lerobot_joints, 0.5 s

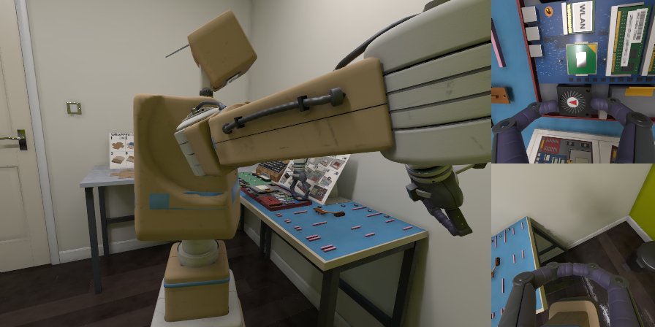R joints 118 62 -101 119 -65 -11 -108, 489 -319 213, 62 16 -77, -15 -93 -32, 0, tips 0 -6 129, 0 4 129. L joints 96 34 -113 55 -69 20 39, 502 374 19, 5 -12 -99, -25 96 -13, 46, tips 0 33 134, 0 -30 131. Torso joints 450. Base. Camera 19 -654 400, 18 97 -19, 98 -18 4
{"right_j1.pos": 117.9, "right_j2.pos": 62.3, "right_j3.pos": -100.5, "right_j4.pos": 119.5, "right_j5.pos": -65.5, "right_j6.pos": -10.9, "right_j7.pos": -107.7, "right_grip.pos": 0, "right_thumb_x.pos": 0.0, "right_thumb_y.pos": -5.8, "right_thumb_z.pos": 128.8, "right_index_x.pos": 0.0, "right_index_y.pos": 4.3, "right_index_z.pos": 129.4, "left_j1.pos": 95.6, "left_j2.pos": 34.3, "left_j3.pos": -113.3, "left_j4.pos": 55.0, "left_j5.pos": -68.5, "left_j6.pos": 19.8, "left_j7.pos": 38.6, "left_grip.pos": 37, "left_thumb_x.pos": 0.0, "left_thumb_y.pos": 33.1, "left_thumb_z.pos": 133.6, "left_index_x.pos": 0.0, "left_index_y.pos": -29.7, "left_index_z.pos": 130.8, "t1.pos": 450.0, "forward.pos": 0.0, "left.pos": 0.0, "turn_left.pos": 0.0}

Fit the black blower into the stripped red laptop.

{"right_j1.pos": 117.9, "right_j2.pos": 62.2, "right_j3.pos": -100.5, "right_j4.pos": 119.4, "right_j5.pos": -65.5, "right_j6.pos": -10.9, "right_j7.pos": -107.8, "right_grip.pos": 0, "right_thumb_x.pos": 0.0, "right_thumb_y.pos": 9.9, "right_thumb_z.pos": 117.1, "right_index_x.pos": 0.0, "right_index_y.pos": -19.9, "right_index_z.pos": 109.3, "left_j1.pos": 95.5, "left_j2.pos": 34.1, "left_j3.pos": -113.5, "left_j4.pos": 54.3, "left_j5.pos": -68.4, "left_j6.pos": 20.3, "left_j7.pos": 38.1, "left_grip.pos": 42, "left_thumb_x.pos": 0.0, "left_thumb_y.pos": 35.3, "left_thumb_z.pos": 132.8, "left_index_x.pos": 0.0, "left_index_y.pos": -33.3, "left_index_z.pos": 131.8, "t1.pos": 449.9, "forward.pos": 0.0, "left.pos": -0.3, "turn_left.pos": 0.0}
